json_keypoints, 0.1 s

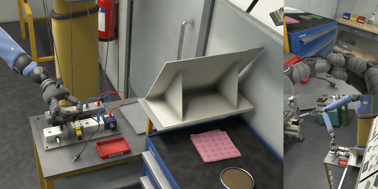R 872 -554 171, 95 12 -28, 16 -98 13, 0, tips 0 -13 159, 15 3 158, -15 12 161. Base. Camera 1937 -1088 1116, -63 52 -57, 60 80 6
{"arm": {"points": [757.4, -567.6, 205.3, 870.1, -543.7, 170.1, 873.2, -563.3, 172.6], "thumb": [0.0, -12.6, 158.9], "index": [15.2, 3.2, 157.9], "middle": [-15.2, 12.4, 160.9]}, "base": [0.0, 0.0, 0.000]}

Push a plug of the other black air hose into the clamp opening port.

{"arm": {"points": [740.0, -542.7, 177.9, 855.3, -519.7, 152.1, 858.1, -539.3, 154.8], "thumb": [0.0, 3.2, 147.8], "index": [15.2, -4.1, 152.6], "middle": [-15.2, -4.8, 151.3]}}
